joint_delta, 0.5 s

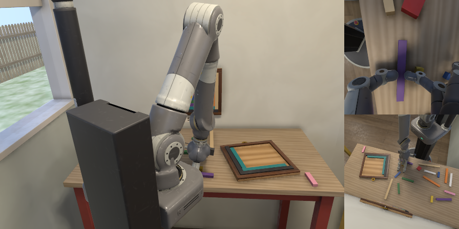R joints 5 28 18 144 2 8 -24, 368 112 862, 1 16 -99, 88 47 9, 13, tips 0 -20 157, 30 123 158, 0 16 160, -30 123 158. Torso joints 805. Base. Camera -383 -481 1573, 66 63 -40, 67 -74 -6

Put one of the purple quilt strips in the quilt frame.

R521454521505495548486487t500501499i500486510m500497499r500486510 B500500500
